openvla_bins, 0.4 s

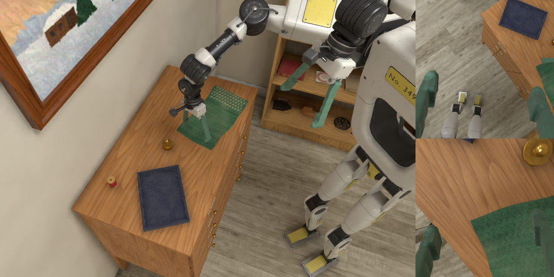R -49 -34 1410, 5 68 74, -70 -50 51, 124. L 238 -86 844, -29 67 69, -41 -73 54, 124. Camera 1242, 0 -59 -81

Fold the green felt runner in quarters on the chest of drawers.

115 112 131 141 108 113 255 128 128 128 128 128 128 255
